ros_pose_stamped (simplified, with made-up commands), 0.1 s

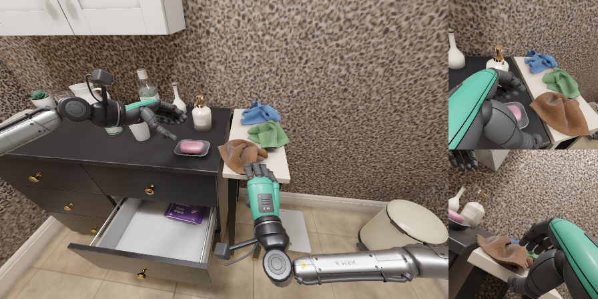R 474 -3 889, 80 21 -56, 56 5 83, 51, tips 15 14 124, 21 80 125, 4 80 125, -13 81 122, -27 82 109. L 542 206 1015, 7 -76 -65, -100 0 -10, 74, tips 15 -2 124, 21 -91 125, 4 -91 125, -12 -92 122, -27 -92 108. Base. Head 8 32. Camera 156 13 1278, 75 12 -65, 14 -99 -2
right_pose: {position: {x: 0.4738, y: -0.0035, z: 0.8886}, orientation: {x: 0.571, y: 0.673, z: 0.385, w: 0.270}}
right_gripper: {position: 0.0511}
right_thumb: {thumb_x: 0.0149, thumb_y: 0.0138, thumb_z: 0.1242}
right_index: {index_x: 0.0209, index_y: 0.0800, index_z: 0.1253}
right_middle: {middle_x: 0.0039, middle_y: 0.0799, middle_z: 0.1252}
right_ring: {ring_x: -0.0126, ring_y: 0.0807, ring_z: 0.1218}
right_little: {little_x: -0.0271, little_y: 0.0823, little_z: 0.1095}
left_pose: {position: {x: 0.5422, y: 0.2056, z: 1.0153}, orientation: {x: 0.629, y: -0.654, z: 0.327, w: 0.263}}
left_gripper: {position: 0.0738}
left_thumb: {thumb_x: 0.0150, thumb_y: -0.0025, thumb_z: 0.1241}
left_index: {index_x: 0.0209, index_y: -0.0913, index_z: 0.1252}
left_middle: {middle_x: 0.0041, middle_y: -0.0913, middle_z: 0.1252}
left_ring: {ring_x: -0.0125, ring_y: -0.0918, ring_z: 0.1217}
left_little: {little_x: -0.0271, little_y: -0.0924, little_z: 0.1080}
base: {forward: 0.0000, left: 0.0000, turn_left: 0.000}
head: {pan: 0.140, tilt: 0.558}

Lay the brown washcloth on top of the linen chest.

right_pose: {position: {x: 0.4844, y: -0.0040, z: 0.8816}, orientation: {x: 0.567, y: 0.669, z: 0.394, w: 0.277}}
right_gripper: {position: 0.0464}
right_thumb: {thumb_x: 0.0149, thumb_y: 0.0158, thumb_z: 0.1242}
right_index: {index_x: 0.0209, index_y: 0.0780, index_z: 0.1253}
right_middle: {middle_x: 0.0039, middle_y: 0.0779, middle_z: 0.1252}
right_ring: {ring_x: -0.0126, ring_y: 0.0791, ring_z: 0.1218}
right_little: {little_x: -0.0272, little_y: 0.0813, little_z: 0.1094}
left_pose: {position: {x: 0.5423, y: 0.2056, z: 1.0152}, orientation: {x: 0.629, y: -0.654, z: 0.327, w: 0.263}}
left_gripper: {position: 0.0737}
left_thumb: {thumb_x: 0.0150, thumb_y: -0.0029, thumb_z: 0.1241}
left_index: {index_x: 0.0210, index_y: -0.0918, index_z: 0.1252}
left_middle: {middle_x: 0.0041, middle_y: -0.0911, middle_z: 0.1252}
left_ring: {ring_x: -0.0126, ring_y: -0.0920, ring_z: 0.1217}
left_little: {little_x: -0.0271, little_y: -0.0932, little_z: 0.1080}
base: {forward: 0.0000, left: -0.0001, turn_left: 0.000}
